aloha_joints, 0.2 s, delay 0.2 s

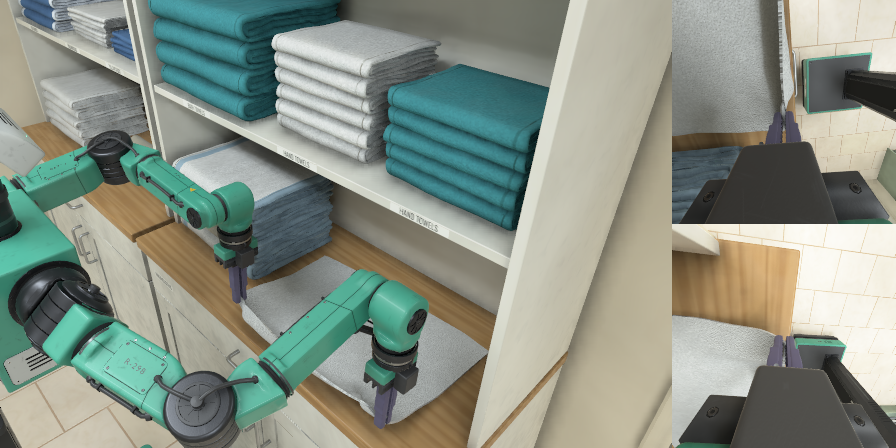R joints 38 74 -22 83 75 -109 89, 400 -525 69, -8 1 -100, -100 0 8, 4. L joints 101 0 -97 88 105 -84 -4, 406 -109 69, -5 0 -100, -100 0 5, 4. Torso joints 679. Camera -37 -865 810, 58 60 -55, 72 -69 0
[1.770, 0.003, -1.689, 1.542, 1.825, -1.462, -0.062, 0.05, 0.659, 1.293, -0.387, 1.444, 1.313, -1.898, 1.554, 0.05, 0.679]

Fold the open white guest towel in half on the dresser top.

[1.798, -0.061, -1.639, 1.506, 1.867, -1.504, -0.026, 0.01, 0.818, 1.331, -0.528, 1.361, 1.323, -2.005, 1.470, 0.00, 0.680]
